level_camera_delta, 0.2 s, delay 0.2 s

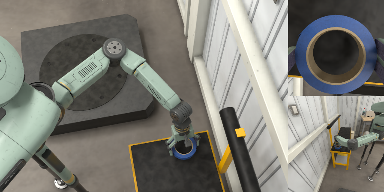R 98 1540 530, 8 96 -26, -97 1 -26, 111. Camera 2206, -5 89 46, 100 5 0

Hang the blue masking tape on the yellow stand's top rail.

R500475501500500500489
